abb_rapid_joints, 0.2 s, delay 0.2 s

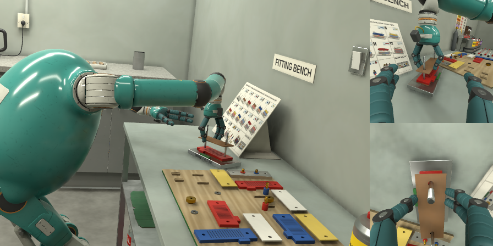R joints 113 40 -73 63 88 -93 41, 633 -103 85, 0 -4 -100, 99 10 0, 51, tips 0 -35 146, 12 34 147, -12 33 147. L joints 72 66 -59 110 14 6 145, 559 19 129, 42 -90 -8, -91 -42 0, 126, tips 0 75 145, 12 -74 147, -12 -74 147. Torso joints 369. Base. Camera -479 -1547 583, 54 80 -24, 84 -53 11
T_ROB_R: MoveAbsJ [113.0,40.2,-72.5,62.8,88.3,-93.1,41.2], vmax, fine, tool0;
T_ROB_R: g_MoveTo 51.0;
T_ROB_R: Set_thumb [0.0,-34.6,145.5];
T_ROB_R: Set_index [11.5,34.0,147.4];
T_ROB_R: Set_middle [-11.5,33.1,146.7];
T_ROB_L: MoveAbsJ [72.3,65.9,-58.8,110.1,14.3,6.4,145.0], vmax, fine, tool0;
T_ROB_L: g_MoveTo 126.1;
T_ROB_L: Set_thumb [0.0,75.1,145.5];
T_ROB_L: Set_index [11.5,-74.1,146.5];
T_ROB_L: Set_middle [-11.5,-74.1,146.5];
Set_torso [368.8];
Set_base [0.0,0.0,0.0];

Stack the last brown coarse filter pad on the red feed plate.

T_ROB_R: MoveAbsJ [112.1,39.9,-72.7,62.8,87.7,-92.3,41.2], vmax, fine, tool0;
T_ROB_R: g_MoveTo 36.1;
T_ROB_R: Set_thumb [0.0,-22.8,143.5];
T_ROB_R: Set_index [11.5,25.8,146.3];
T_ROB_R: Set_middle [-11.5,23.9,145.4];
Set_base [-0.1,0.0,0.0];
